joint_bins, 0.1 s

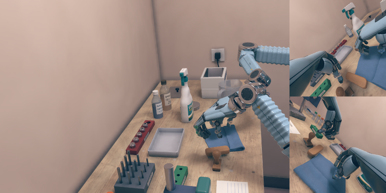R joints 101 35 -79 120 43 -79 91, 491 133 70, 3 1 -100, 92 40 3, 28, tips 16 67 127, 25 112 128, 6 112 127, -11 112 122, -27 115 107. L joints 30 66 13 121 69 -88 19, 514 292 117, -7 2 -100, -96 26 7, 29, tips 16 -66 126, 25 -112 127, 6 -112 127, -11 -113 122, -28 -116 106. Torso joints 311. Camera 382 1293 714, 34 -86 -38, -94 -31 -13

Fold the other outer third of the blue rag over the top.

125 135 128 118 135 143 111 71 128 131 127 128 128 128 128 128 128 128 128 128 128 128 128 131 123 116 131 119 131 134 69 128 128 128 128 128 128 128 128 128 128 128 128 128 128 128 128
